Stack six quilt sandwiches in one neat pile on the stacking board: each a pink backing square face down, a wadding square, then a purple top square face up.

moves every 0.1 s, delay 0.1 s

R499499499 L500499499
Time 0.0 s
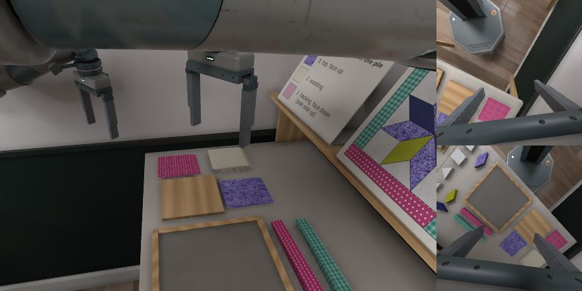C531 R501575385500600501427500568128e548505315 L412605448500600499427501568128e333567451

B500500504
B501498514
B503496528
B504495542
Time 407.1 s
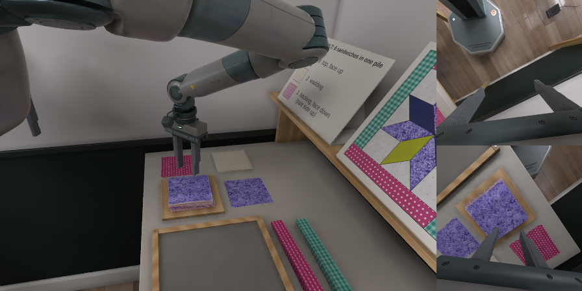C531 R477636440500600501415499553054e539527398 L349605442500600499401501516128e282568402

R497501520500477500500
R496501521500478500500
R497501522500478500500
R496502522500479500500
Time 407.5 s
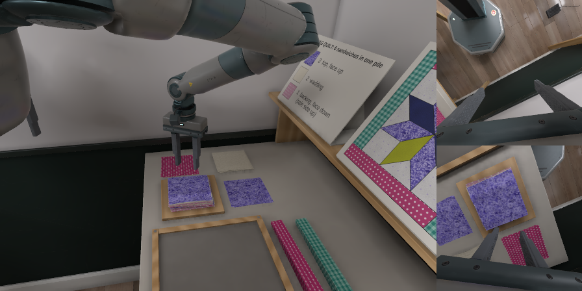C531 R476637446499600501405499531054e535526403 L349605442500600499401501516128e282568402

R497502522501479499500
R497503523501479500500
R497505526501479500500
R496509529500479500500
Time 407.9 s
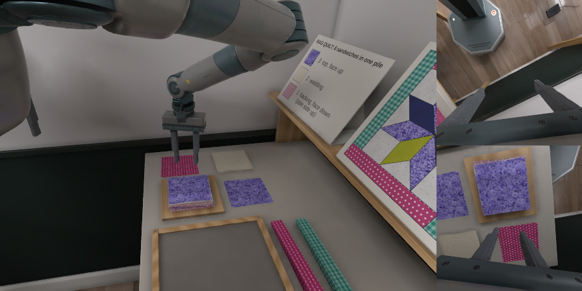C531 R475638454499600501400499508054e531526407 L349605442500600499401501516128e282568402

R495513531500479500500
R495517529500481500500
R497520525501484500500
R498524518501489500500e477514511
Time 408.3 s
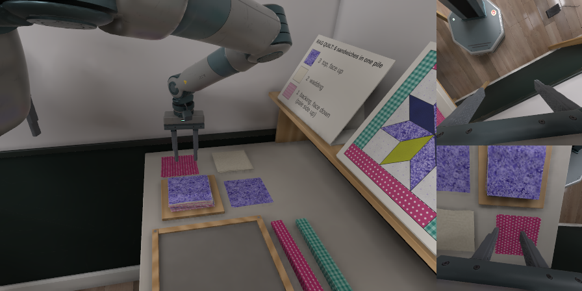C531 R474643463499600500401499487054e523529412 L349605442500600499401501516128e282568402

R499525511
R500519505501497499500
hold
hold
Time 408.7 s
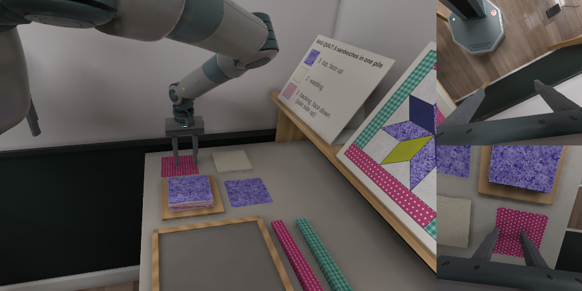C531 R473650466500600500402500481054e518532414 L349605442500600499401501516128e282568401

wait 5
R500498500
hold
hold
R501498500500503500500
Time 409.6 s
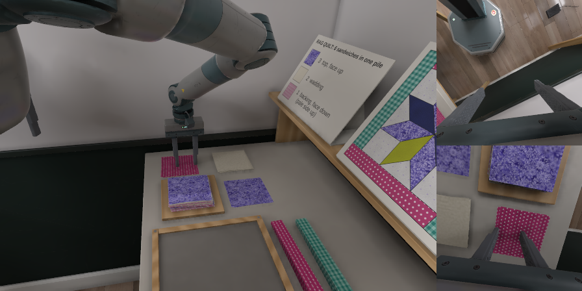C531 R473650467500600501402500481054e518532414 L349605442500600499401501516128e282568401

R501497500500505500500
R502497500
R501498500
hold
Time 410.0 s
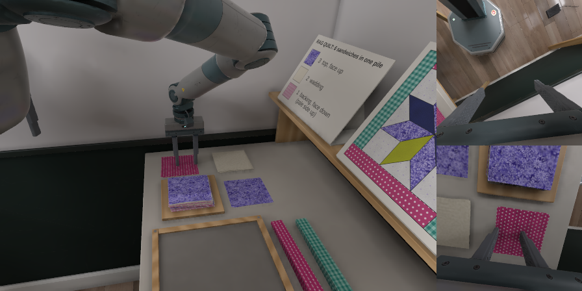C531 R474649467500600501401500485054e518532414 L349605442500600499401501516128e282568401

hold
R500499499
hold
hold
hold
R500500499
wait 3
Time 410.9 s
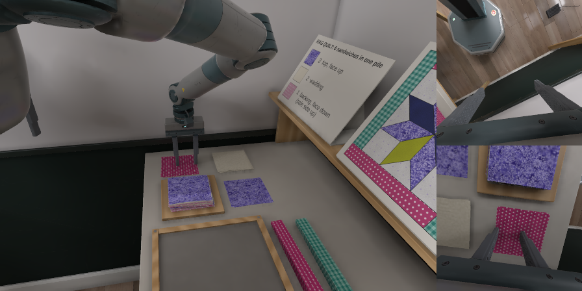C531 R474650467500600501401500485054e518532414 L349605442500600499401501516128e282568401

hold
hold
R501500499
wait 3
R500500499
hold
R500500500
R500500500
R500500499
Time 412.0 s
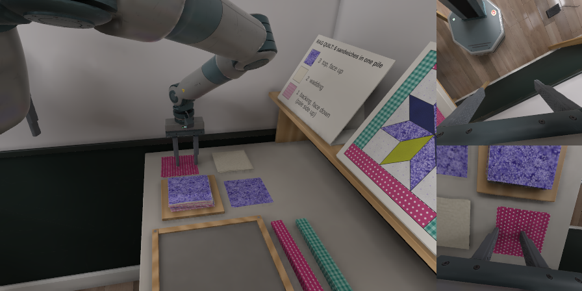C531 R474650467500600501401500486054e518532414 L349605442500600499401501516128e282568401

R500501498
R500499499
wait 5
R500499499500500500490
R500499498500500500490
hold
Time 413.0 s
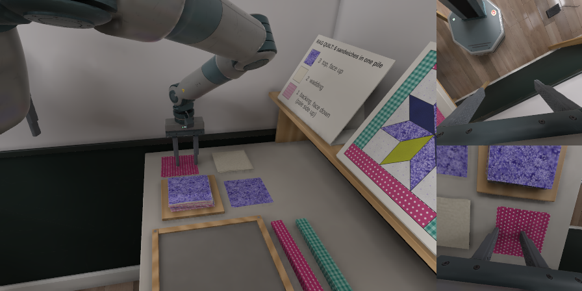C531 R474650467500600501401500485044e518532414 L349605442500600499401501516128e282568401

hold
hold
R501499499500500500494
hold
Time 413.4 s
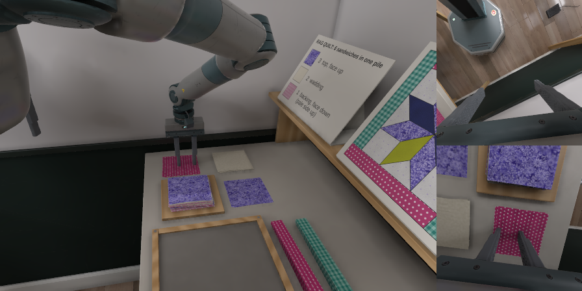C531 R474650467500600501401500485038e518532414 L349605442500600499401501516128e282568401

R500499499500501500491
R500499499
R500499499500500500491
hold
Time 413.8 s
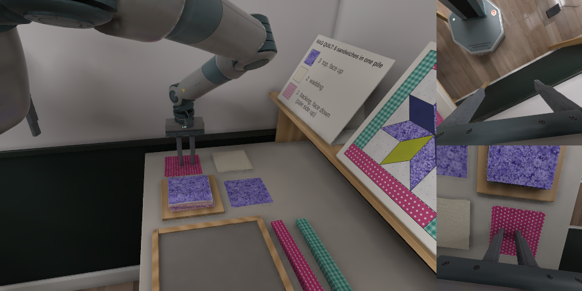C531 R474650467500600501401500486020e518532414 L349605442500600499401501516128e282568401

R500499499500500500490
hold
R500499499500500500495
R500499499501500500490
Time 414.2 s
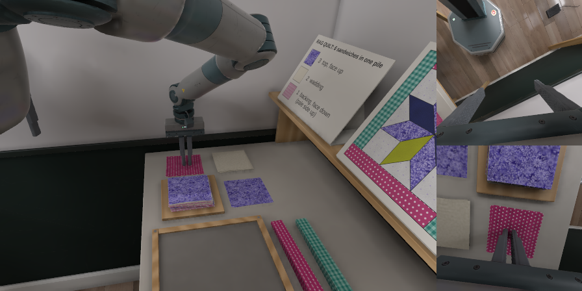C531 R474650467500600500401500486000e518532414 L349605442500600499401501516128e282568401

hold
hold
hold
hold
R500497499499501501514
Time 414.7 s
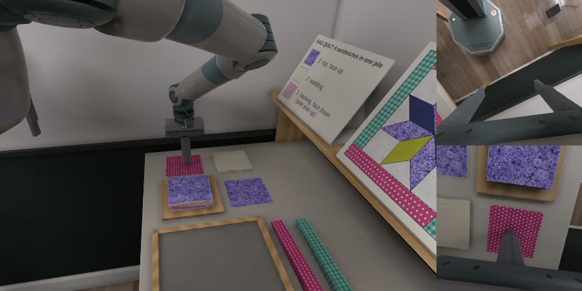C531 R474650467500600501401500486000e518532414 L349605442500600499401501516128e282568401

R501496499499502501530
R505495500
R509495500500501500524
R512496500500501500500
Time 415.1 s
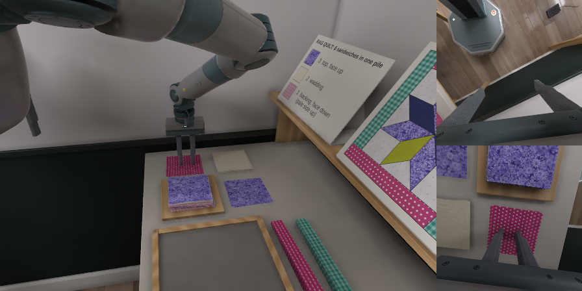C531 R474649467499600500401499487045e519532413 L349605442500600499401501516128e282568401

R513498499
R510500499
R506501499
R502501499
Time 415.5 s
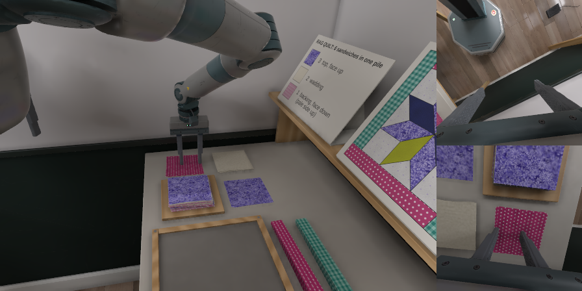C531 R478649467499600500401499488054e521532412 L349605442500600499401501516128e282568401

hold
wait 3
R500500499
hold
hold
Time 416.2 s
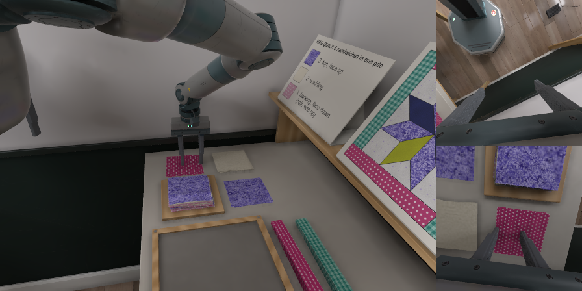C531 R478649467499600500401499488054e521532412 L349605442500600499401501516128e282568401

R499500499
hold
R499500499
hold
R500500499
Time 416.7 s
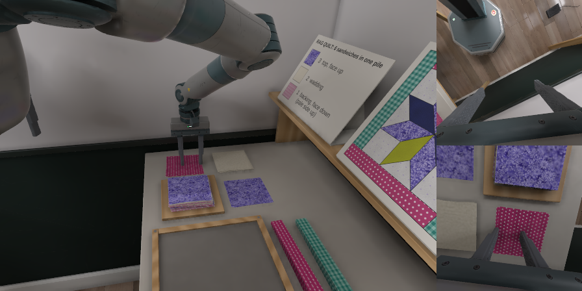C531 R478650468499600500401499488054e520532413 L349605442500600499401501516128e282568401

R500500499
hold
R500500499
R500500499
hold
R500500499
R500501499
hold
R500499499
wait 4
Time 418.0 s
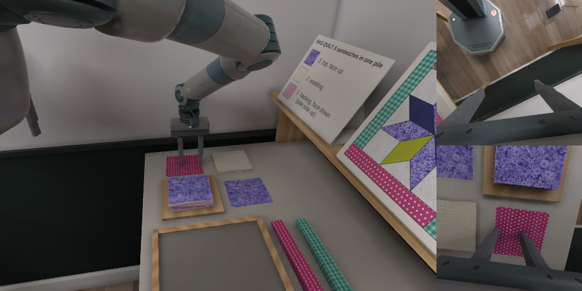C531 R478650468499600500401499488054e520532413 L349605442500600499401501516128e282568401

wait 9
R500500499500500500490
R501500499500500500490
hold
R500499499500500500503
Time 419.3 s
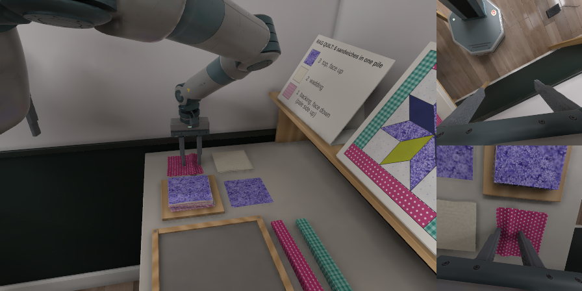C531 R478650468499600500401499488044e520533413 L349605442500600499401501516128e282568401

R500499499500500500494
R500499499500500500490
R500500499500500500490
R500500499500500500503
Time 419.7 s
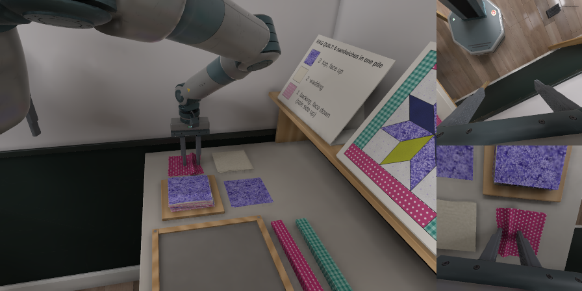C531 R478650468499600500401499488037e520533413 L349605442500600499401501516128e282568401

hold
hold
R501499499
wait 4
R500498499
R500497499
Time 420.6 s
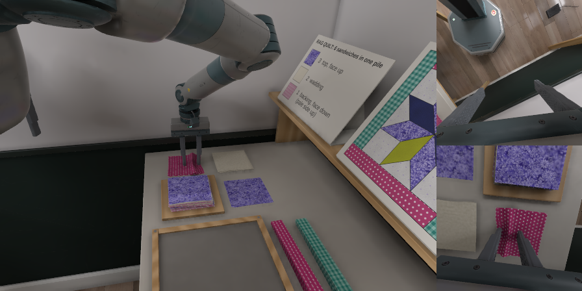C531 R478650468499600500401499488040e520532413 L349605442500600499401501516128e282568401

hold
hold
hold
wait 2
R500499499500500500514
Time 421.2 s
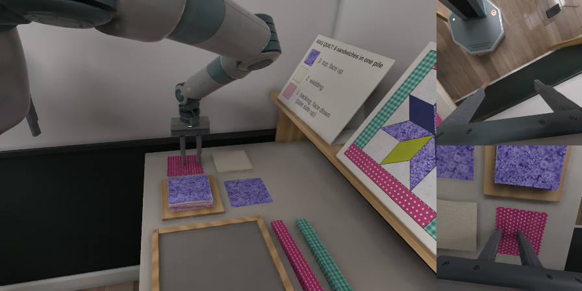C531 R478650468499600500401499488040e520532413 L349605442500600499401501516128e282568401

hold
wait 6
R499499499
hold
hold
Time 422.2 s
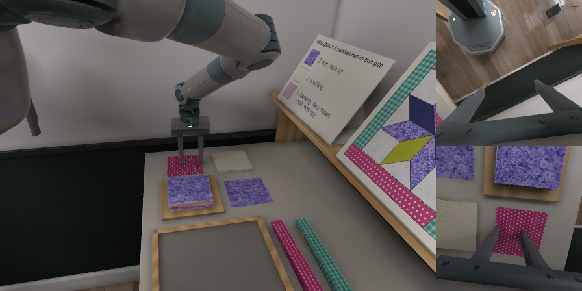C531 R478650468499600500401499488054e520532413 L349605442500600499401501516128e282568401

R500500499
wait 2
R501500499
hold
R500500499
R500500499
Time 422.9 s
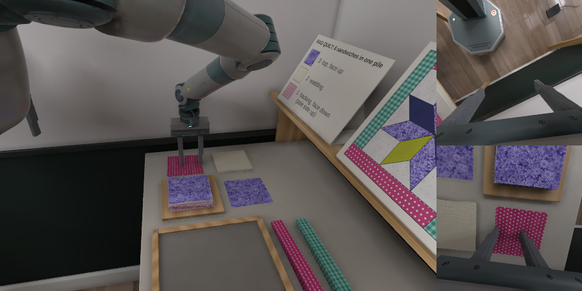C531 R478650468499600500401499488054e520532413 L349605442500600499401501516128e282568401

hold
R500500499
R500501498
hold
R500499499
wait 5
R500499499500500500490
R500499499500500500490
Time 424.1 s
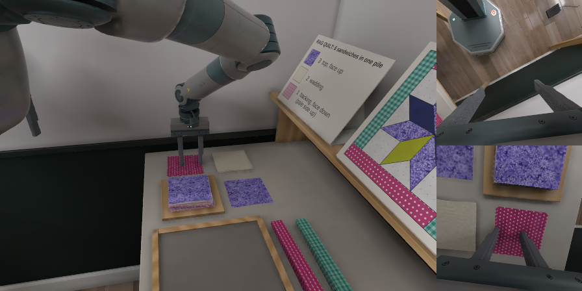C531 R478650468499600500401499488045e520533413 L349605442500600499401501516128e282568401

hold
hold
R500499498501500500490
R500499498501500500490
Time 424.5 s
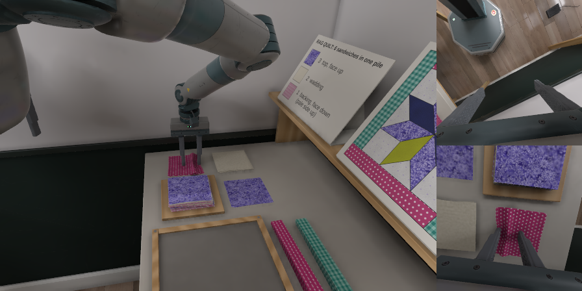C531 R478650468499600500401499488034e520533413 L349605442500600499401501516128e282568401

hold
R500499499500500500504
hold
R500499499500500500490
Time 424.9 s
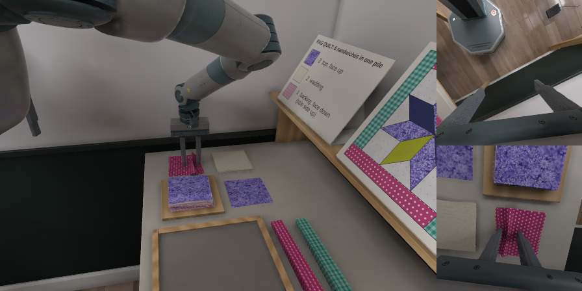C531 R478650467499600500401499488038e520532413 L349605442500600499401501516128e282568401

hold
hold
hold
R500499499500500500490
